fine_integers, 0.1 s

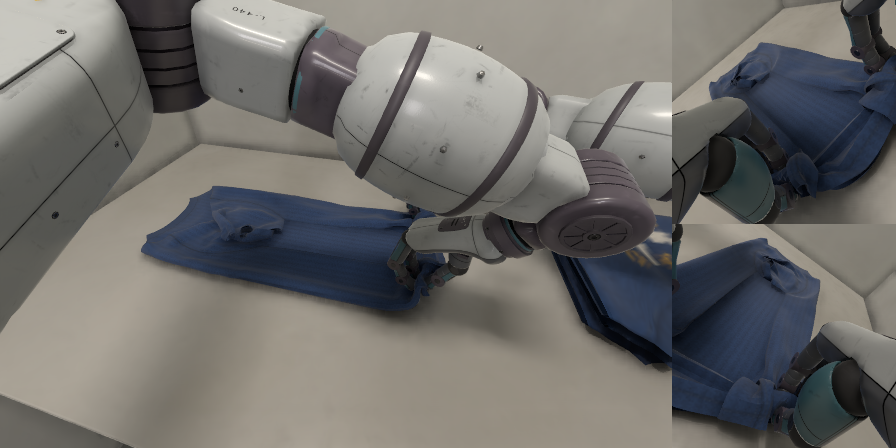R 759 -202 866, 1 2 -100, 26 97 2, 2, tips 22 50 151, 30 73 154, 6 71 153. L 562 -153 866, 1 1 -100, -50 -87 -1, 4, tips 23 -49 151, 30 -74 154, 6 -75 153. Base. Head 0 40. Camera 263 0 1244, 77 0 -64, 0 -100 0
75879,-20154,86552,4100,31083,320,163,2238,5005,15095,3025,7312,15398,624,7104,15256,56196,-15329,86610,-30223,8101,-163,436,2346,-4941,15060,2996,-7380,15351,587,-7453,15294,0,0,0,14,6984

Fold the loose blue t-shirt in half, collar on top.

75771,-19759,88252,4089,31120,264,52,2439,6697,14485,2921,5925,14888,631,6685,15165,56188,-14826,88410,-30217,8094,-92,0,2418,-6464,14476,2953,-6153,14920,633,-7036,15153,-22,1,-2,11,6982
